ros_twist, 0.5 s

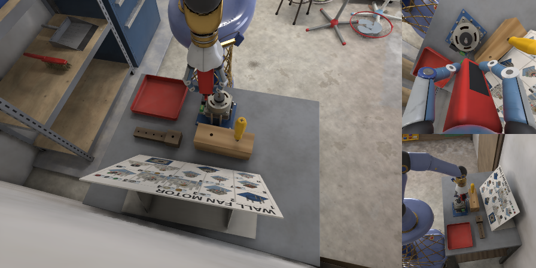R 458 122 217, 2 1 -100, 99 14 2, 40, tips 0 -25 145, 26 15 146, -25 15 146. Base. Camera 830 219 688, -41 -14 -90, -23 97 -5

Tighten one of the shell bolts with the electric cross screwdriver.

twist: {linear: {x: -0.001, y: 0.000, z: -0.009}, angular: {x: 0.00, y: 0.00, z: 0.00}}
gripper: {position: 0.026}
thumb: {thumb_x: 0.000, thumb_y: 0.000, thumb_z: 0.000}
index: {index_x: 0.000, index_y: 0.000, index_z: 0.000}
middle: {middle_x: 0.000, middle_y: 0.000, middle_z: 0.000}
cmd_vel: {linear: {x: 0.000, y: 0.000}, angular: {z: 0.000}}
